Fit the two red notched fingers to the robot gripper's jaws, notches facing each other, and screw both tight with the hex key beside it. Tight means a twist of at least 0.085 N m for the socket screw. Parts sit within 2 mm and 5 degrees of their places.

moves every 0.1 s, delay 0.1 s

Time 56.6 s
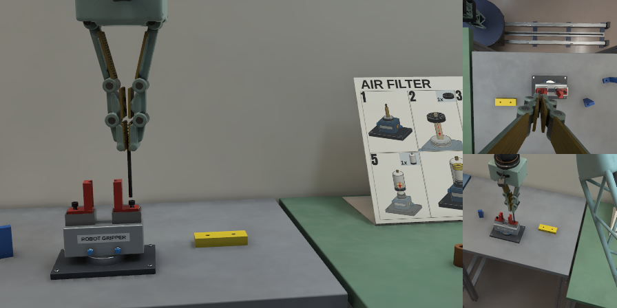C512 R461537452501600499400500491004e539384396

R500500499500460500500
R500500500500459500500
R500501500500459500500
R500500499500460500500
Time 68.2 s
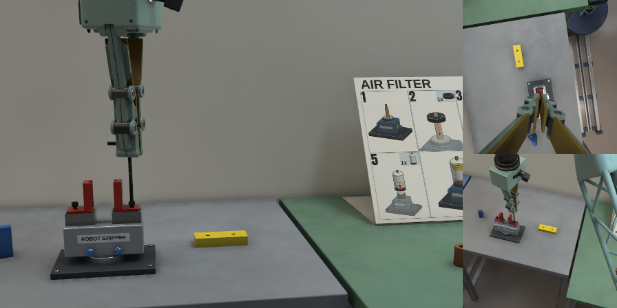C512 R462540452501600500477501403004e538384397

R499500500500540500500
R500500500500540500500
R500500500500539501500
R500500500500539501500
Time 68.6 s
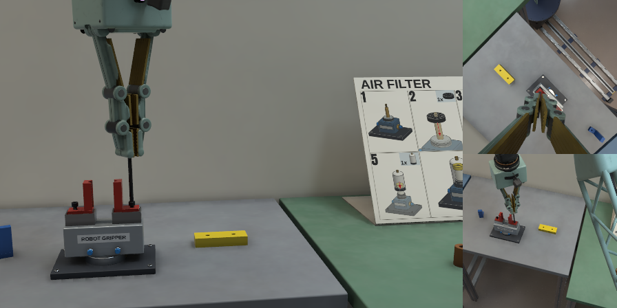C512 R462540452501600500425501434004e538385397

R500501500500539500500
R499501500500540500500
R500501500500540500500
R500500500500540500500
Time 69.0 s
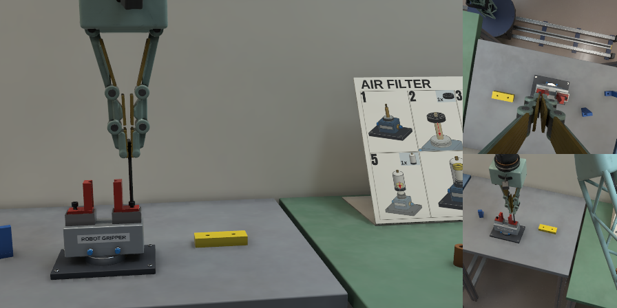C512 R462540452501600500401501488004e538385397

R500500500500539500500
R500500500500539500500
R500500500500540500500
R500500500500540500500
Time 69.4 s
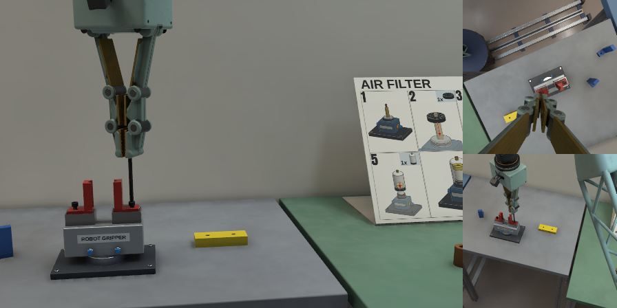C512 R462540452501600499411501547004e538385397

R500500500500539500500
R500500500500539500500
R500500500500540500500
R500500500500540500500
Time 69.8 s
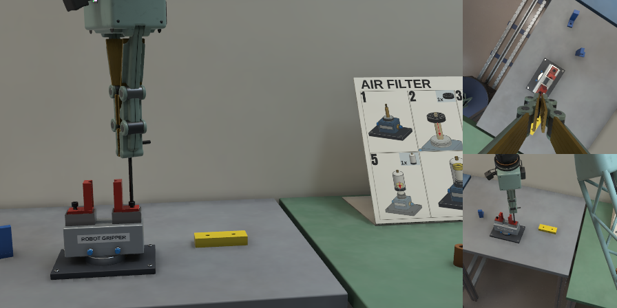C512 R462540451500600499454501589004e538385397

R500500499500539500500
R500500499500539500500
R500500500500540500500
R500500500500538500500
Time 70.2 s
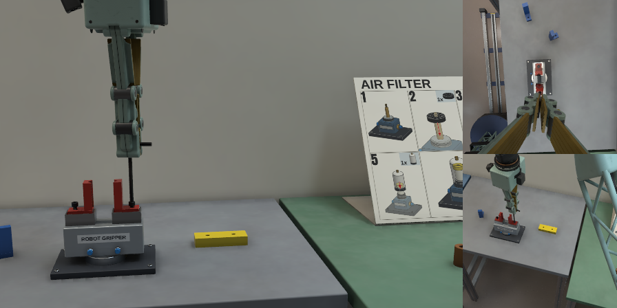C512 R462540451500600500512500599004e538385397

R501497501
R501494500500500500500
R501494500500481500500
R500497500500467500500
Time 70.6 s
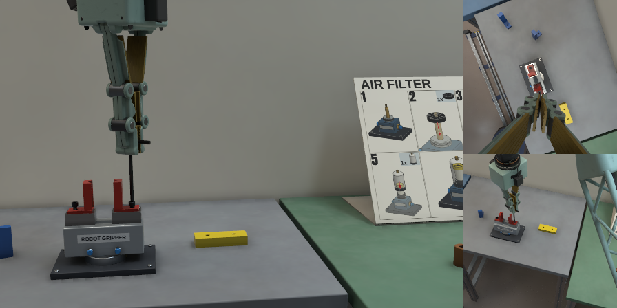C512 R462538451500600500532501595004e539384397

R500500500500461500500
R500500500500460500500
R500500501500460500500
R500500501500460500500
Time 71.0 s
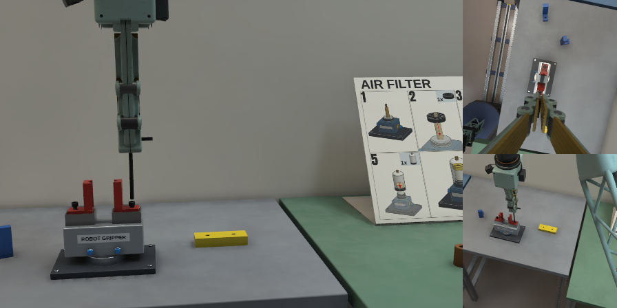C512 R462538451500600500473500596004e539384396

R500500500500460500500
R500500499500460500500
R500500500500460500500
R500500500500460500500
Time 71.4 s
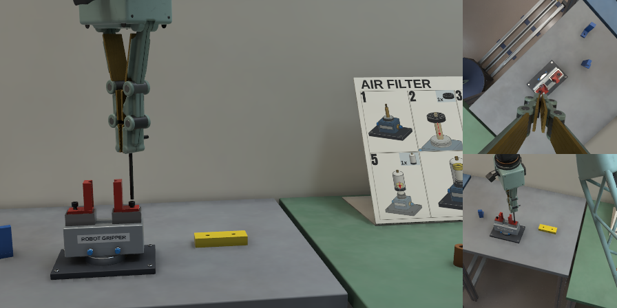C512 R462538452500600500423500564004e539384396

R499500500500460500500
R499500500500459500500
R500499500500459499500
R500499500500460499500
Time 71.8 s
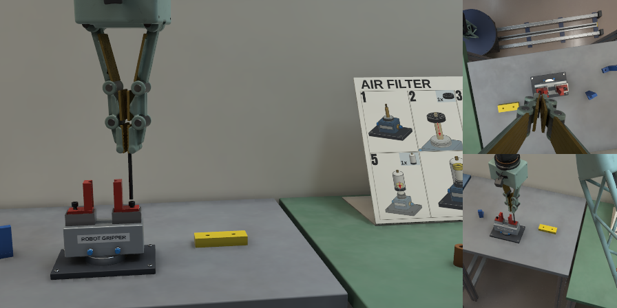C512 R462538452500600500400501507004e539384396

R500500499500460500500
R500501499500460500500
R500500499500460500500
R500499500500459500500
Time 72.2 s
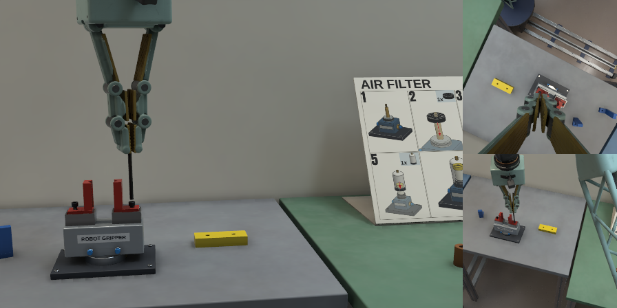C512 R462538451501600500415501448004e539384396

R500500500499459500500
R500500500499460500500
R500500500500460500500
R500500500500460500500
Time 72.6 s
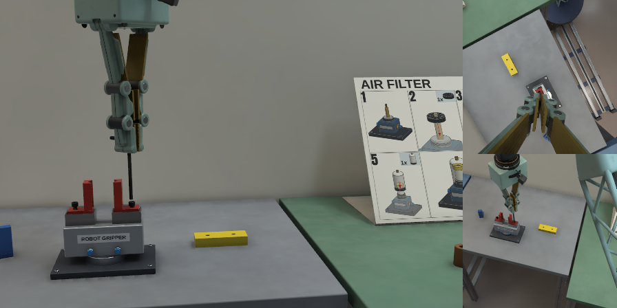C512 R462538451501600500461500408004e539384396

R500500500500460500500
R500500500500459500500
R500500500500459500500
R500500500500460500500
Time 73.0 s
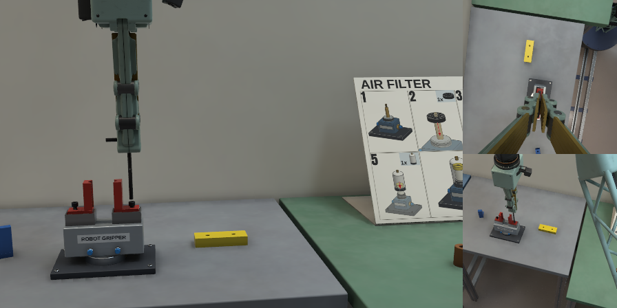C512 R462538451501600501529500404004e539384396

R500500499500460500500
R501500499500460500500
R501500500500460500500
R500500501500459500500
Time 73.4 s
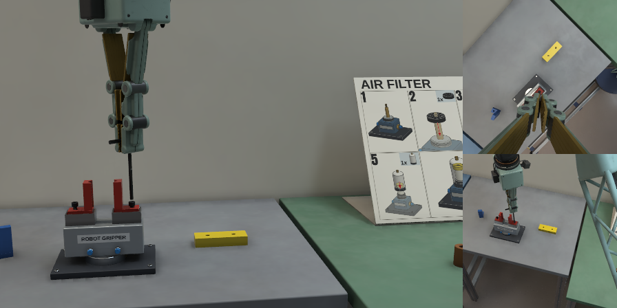C512 R462538451500600501574500433004e539384396

R500500500500459500500
R500501500500460500500
R500501500500460500500
R500502500500463500500
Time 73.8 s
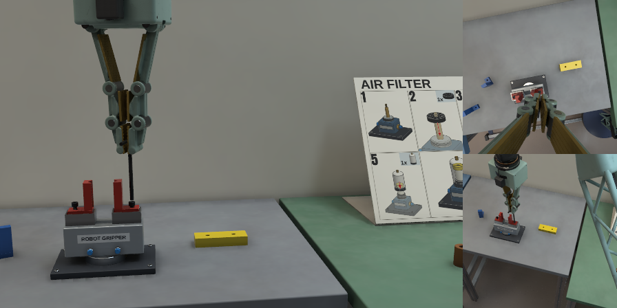C512 R462538451500600501599500488004e539384396

R500504500500477500500
R500505500500491500500
hold
hold
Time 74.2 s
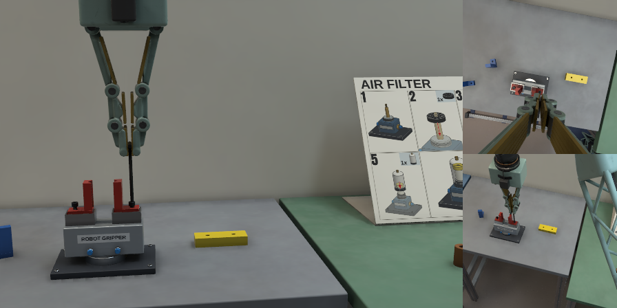C512 R462539451500600501598500518004e539384396

hold
R500500500
R500497500
hold
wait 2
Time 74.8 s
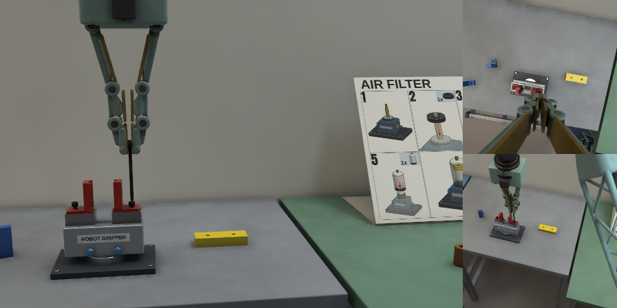C512 R462538451500600501598500518004e539384396

hold
R499501501
R499503501
R500504501
R500504500
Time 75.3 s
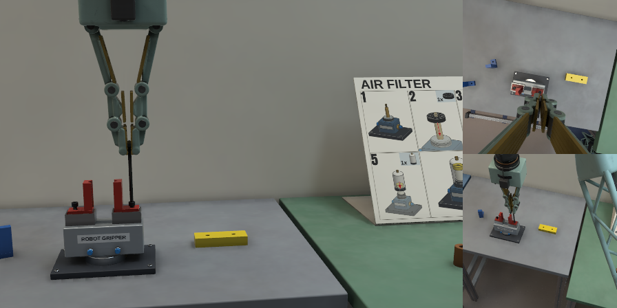C512 R462539451500600501598500517004e539384396

hold
hold
R500500500500503500500
R500500500500517500500
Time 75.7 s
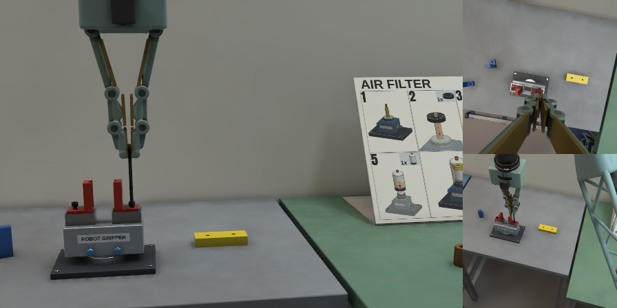C512 R462540451500600501598500517004e538384397

R500500500500531500500
R500500500500538500500
R500500500500539500500
R500500501500539500500
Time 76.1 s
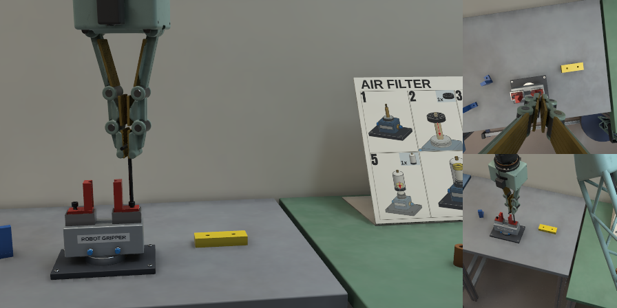C512 R462540451500600501596500470004e538384397

R500500500500539500500
R500500500500539500500
R500500499500539500500
R500500499500540500500
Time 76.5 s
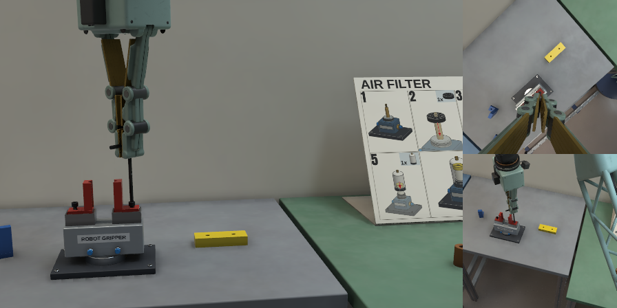C512 R462540451501600501568500427004e538385397

R500501499500540500500
R500501500500539500500
R500501500500539500500
R500501500500540500500
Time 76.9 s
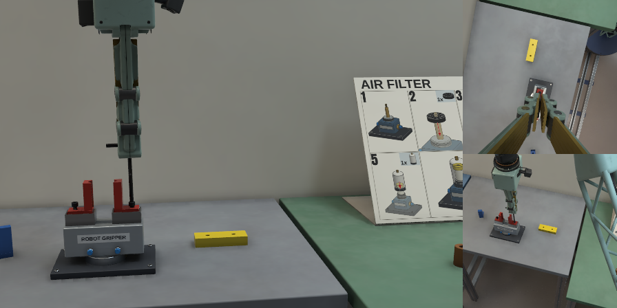C512 R462540451501600501514501401004e538385397

R500500500500540500500
R500501500500539500500
R500501500500539500500
R500501500500540500500
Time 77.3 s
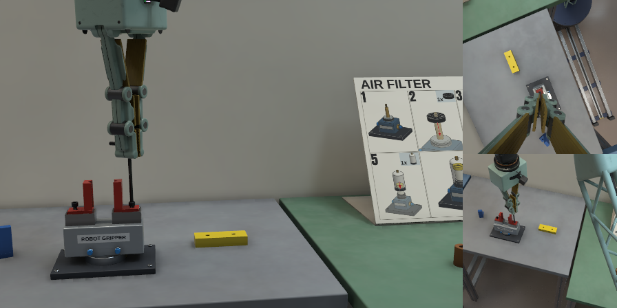C512 R462540451501600500456501410004e538385397

R500501500500540500500
R500501500500539500500
R500501500500539500500
R500501500500540500500
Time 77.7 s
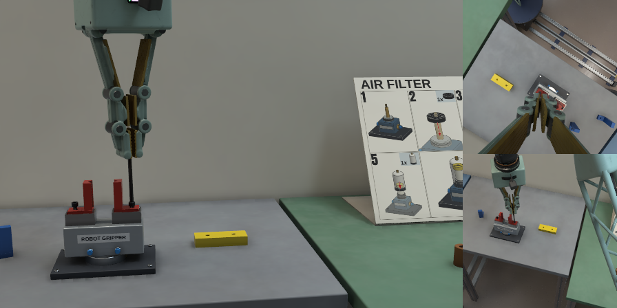C512 R462540451501600500412501452004e538385397

R500501500500540500500
R500501500500539500500
R500501500500539500500
R500501500500540500500
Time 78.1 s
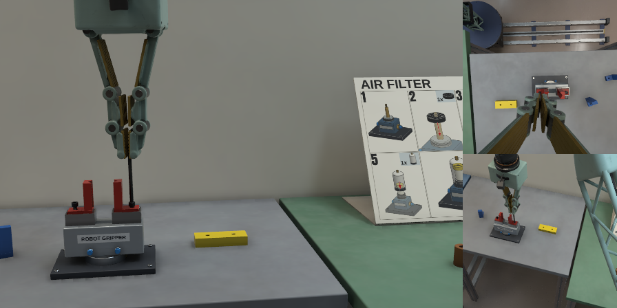C512 R462540451501600500402501518004e538385397

R500501500500540500500
R500501500500540500500
R500500500500540500500
R501500500500539500500
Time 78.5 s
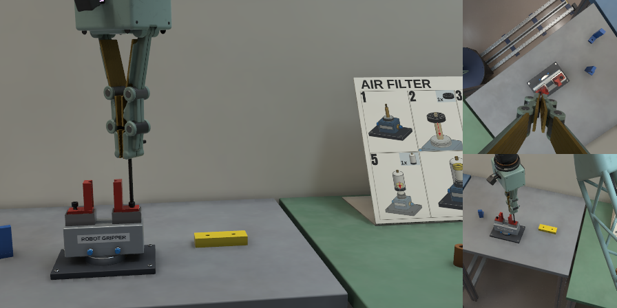C512 R462540451501600499424501566004e538385397

R501500500500539501500
R501500500500540500500
R500501500500540500500
R500501500500539499500
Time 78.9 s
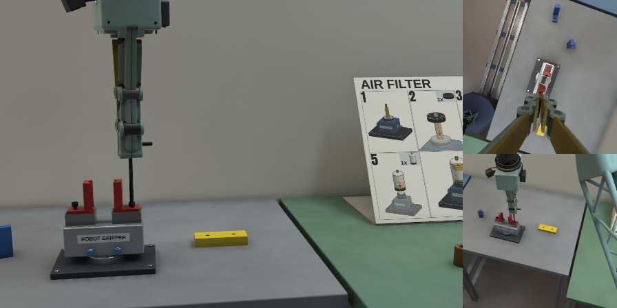C512 R462540451499600499475500597004e539384397

R500500500500539499500
R500500500500537499500
R500497500500521500500
R501494499500501500500
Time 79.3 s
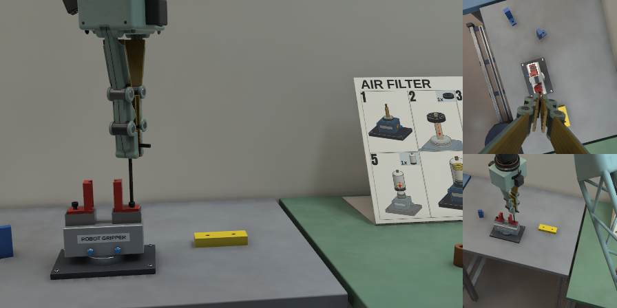C512 R462540451500600500533500594004e538385397

R501494500500480500500
R499497501500466500500
R499500501500461500500
R500500500500460500500
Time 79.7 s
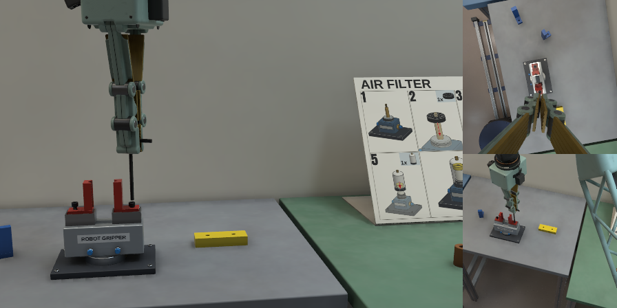C512 R462538451500600500511500599004e539384396

R501500500500460500500
R500500500500460500500
R500500500499460500500
R500500501499460500500
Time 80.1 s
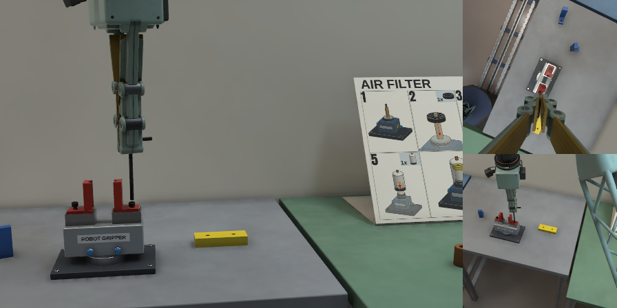C512 R462538452500600500452500588004e539384396

R500500501500460500500
R499499500500460500500
R499499499500459500500
R500499499500459500500
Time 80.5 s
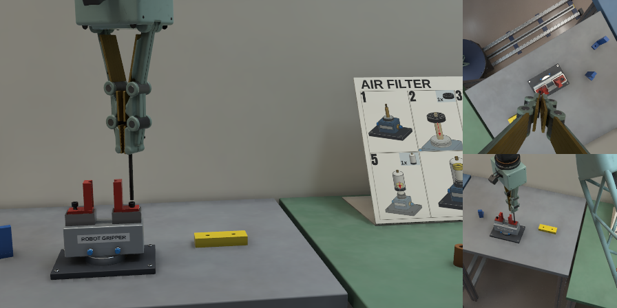C512 R462538452500600499410501544004e539384397

R501500499500460500500
R501500500500460500500
R500500500500459500500
R500500500500459500500
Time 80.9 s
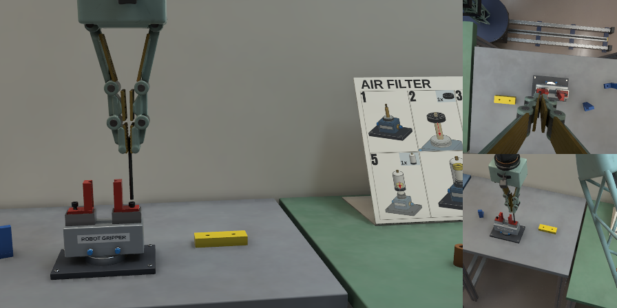C512 R462538452501600500401501483004e539384396

R500500500500460500500
R499500500500460500500
R499500500500459500500
R500500500500459500500
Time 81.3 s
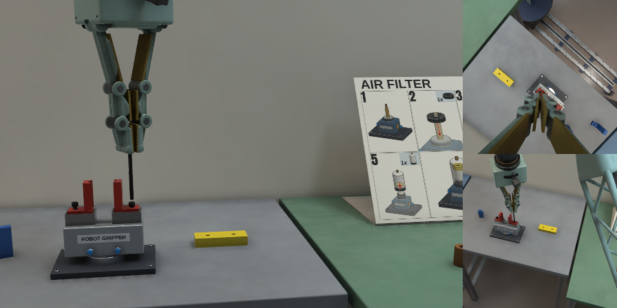C512 R462538452501600500429501429004e539384396

R500500500500460500500
R500500499500460500500
R500500499500459500500
R500500500500459500500
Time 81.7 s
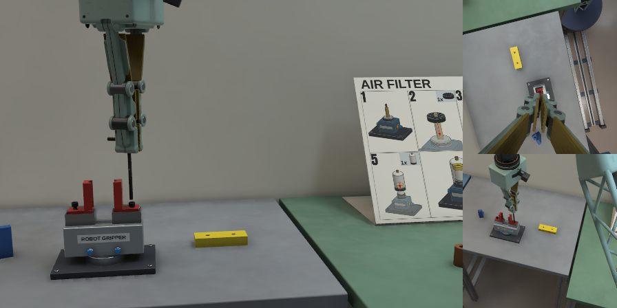C512 R462538451501600500484500401004e539384396

R500500501500460500500
R500501501500460500500
R500500500500459500500
R500500500500459500500
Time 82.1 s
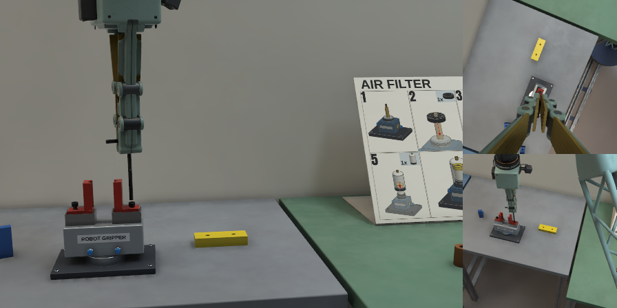C512 R462539451500600501544500410004e539384397

R500499500500459500500
R500500500500460500500
R500500500500460500500
R500500500500459500500
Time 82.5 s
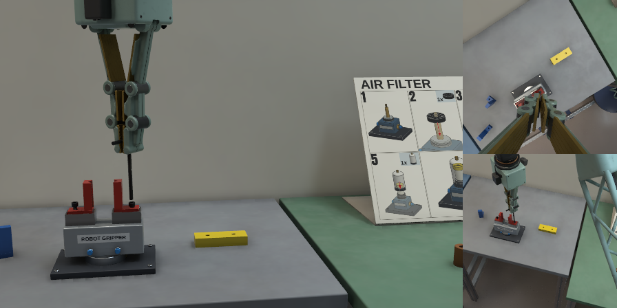C512 R462538451500600501588500453004e539384396

R500501500500459500500
R500501500500463500500
R500501500500479500500
R500500500500493500500
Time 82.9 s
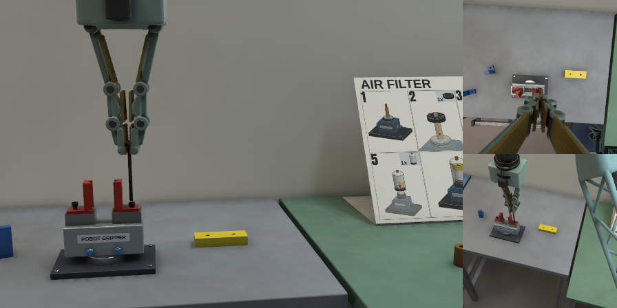C512 R462539451500600501599500516004e539384396

hold
hold
hold
R500502500
R500503500
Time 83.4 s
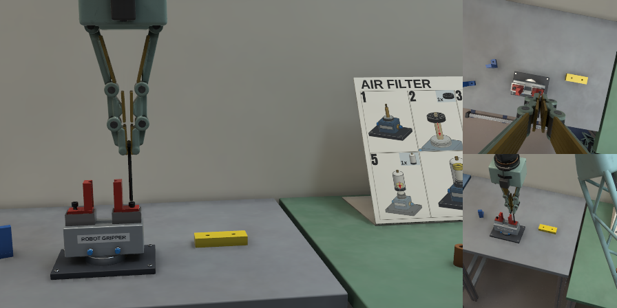C512 R462539451500600501598500518004e539384397

R500504500
R500503500
R500503500
hold
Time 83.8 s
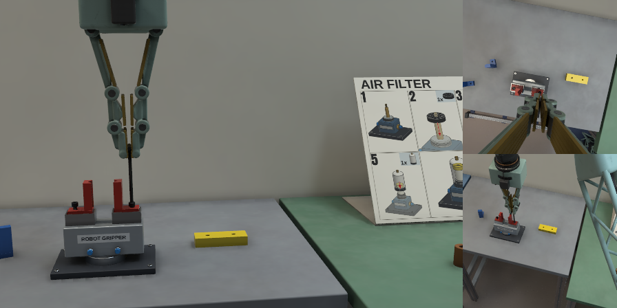C512 R462540451500600500598500518004e538385397

hold
R500501500500517500500
R499501500500534500500
R499501500500540500500
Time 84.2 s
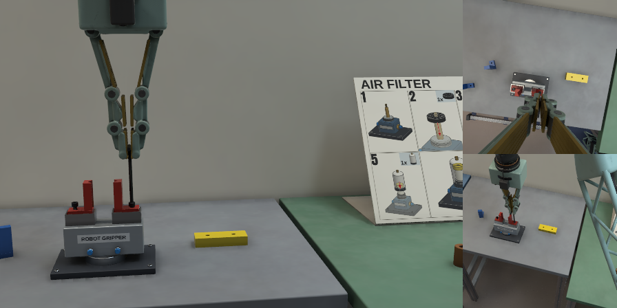C512 R462540451500600501600500500004e538385397

R499501500500540500500
R499501500500540500500
R500501500500539501500
R500501500500539501500
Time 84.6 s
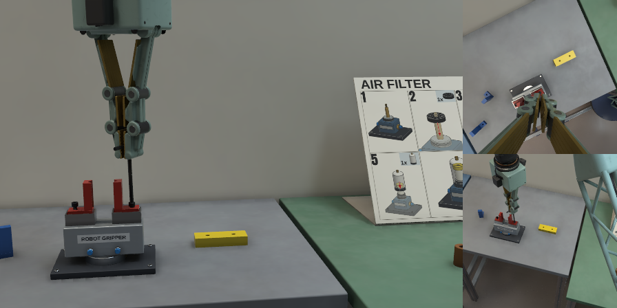C512 R461540451501600501582500443004e538385397

R500501499500540501500
R499501499500540500500
R500501500500539500500
R500501500500539500500
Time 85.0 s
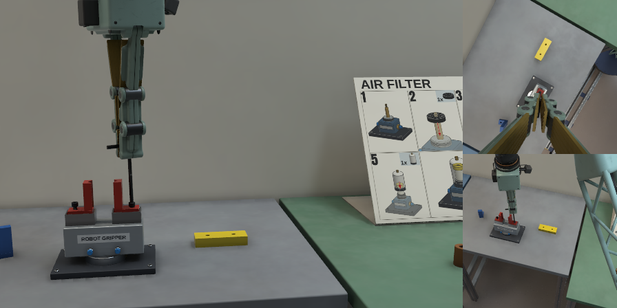C512 R462540451501600501542501409004e538385397

R500501500500540501500
R499501500500540500500
R499501501499539500500
R499501501499539500500
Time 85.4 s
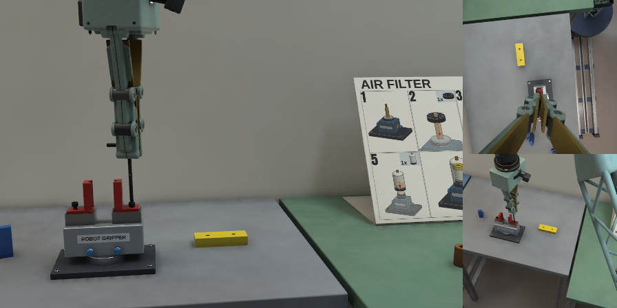C512 R462540451501600501482501402004e538385397

R500501500500540501500
R500501500501540501500
R500501500501539501500
R500501500500539500500
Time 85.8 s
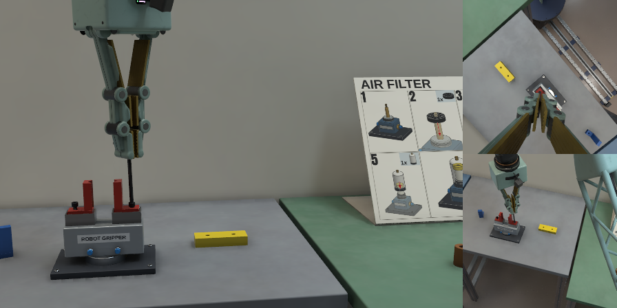C512 R462540452501600500424501435004e538385397

R500501500500540500500
R500501500500540500500
R500501500500540500500
R500501500499540500500
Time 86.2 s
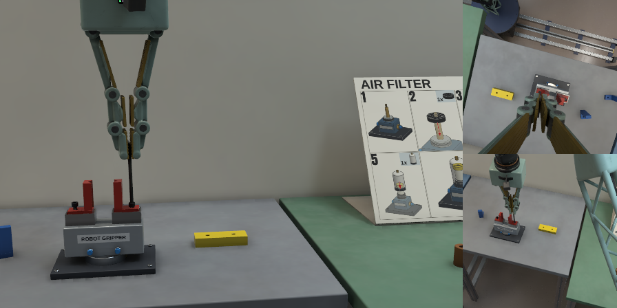C512 R462540452501600501402501482004e538385397

R500501500499539500500
R500501500500539501500
R500501500500540500500
R500501500500540500500
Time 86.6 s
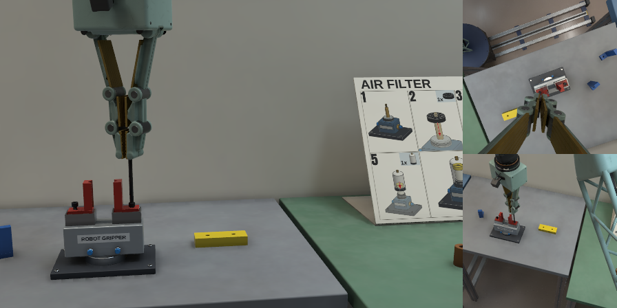C512 R462540452501600500409501541004e538385397

R500501500499540500500
R500501500500539501500
R501501500500539501500
R500501500500540500500
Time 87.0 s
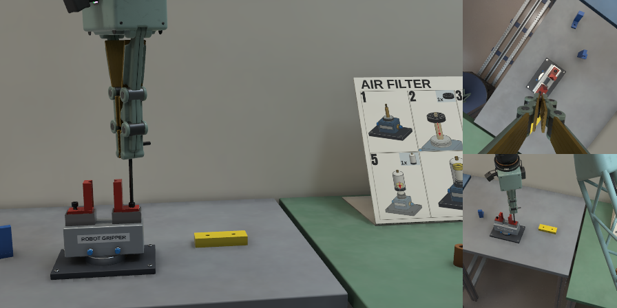C512 R462540452501600499448501586004e538385397

R500501500500540500500
R500501500500540500500
R501501500500539501500
R500501500500537500500
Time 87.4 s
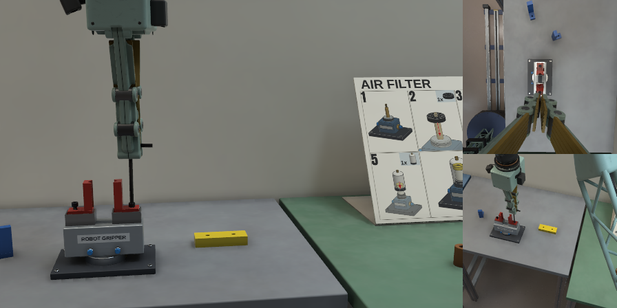C512 R462540451500600500507500600004e538385397

R500498500500521499500
R500495500500501499500
R501494501500480500500
R500496501500466501500
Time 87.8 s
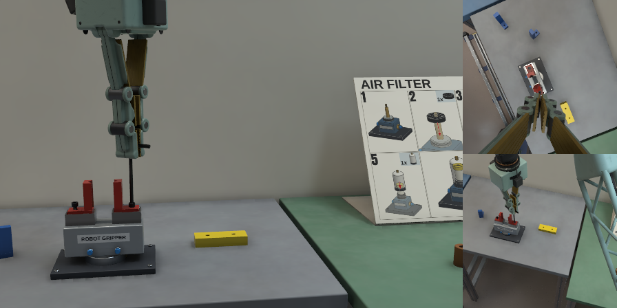C512 R462540451500600500537500593004e538384397

R500499500500460500500
R500500500500460500500
R499500500500460500500
R500500501500459500500
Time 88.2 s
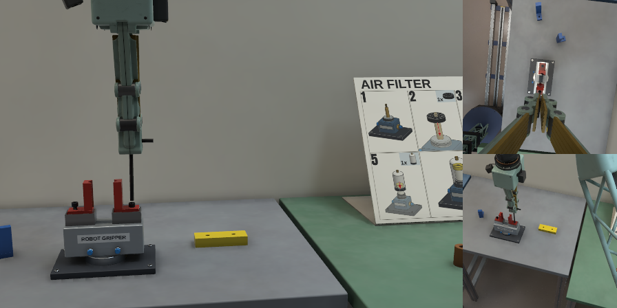C512 R462539452500600500474500597004e539384397

R500500500500460500500
R499500500499460500500
R499499500499459500500
R500499500500459500500
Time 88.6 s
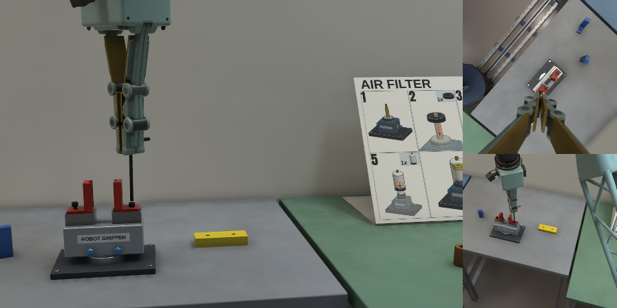C512 R462539452500600499428501570004e539384397

R500499500500460500500
R500500500500460500500
R500500500500459500500
R500500499500459500500
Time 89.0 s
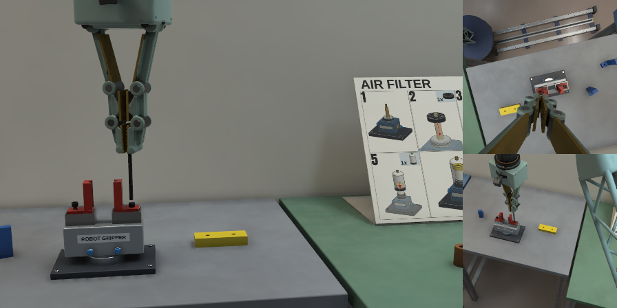C512 R462538452501600499401501515004e539384397

R500500499500460500500
R499500500500460500500
R500500500500460500500
R500499500500459500500
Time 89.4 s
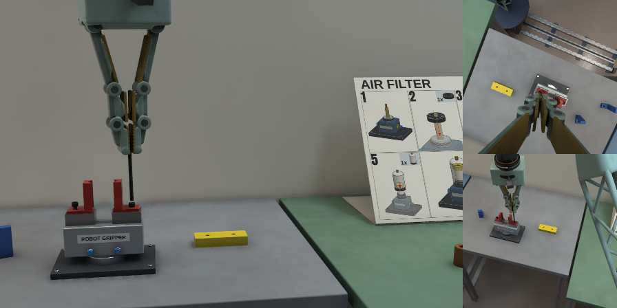C512 R462539452501600500411501454004e539384397

R500500500500459500500
R499500500500460500500
R499501500500460500500
R500500500500459500500
